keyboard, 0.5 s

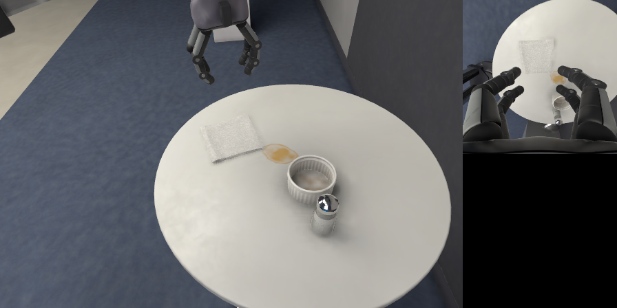R -40 309 505, 0 100 0, 96 0 27, 59, tips 18 -38 146, 18 37 147, -18 37 147, -18 -37 147. Camera 492, -7 74 67, 100 10 0

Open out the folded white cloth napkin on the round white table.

> f50
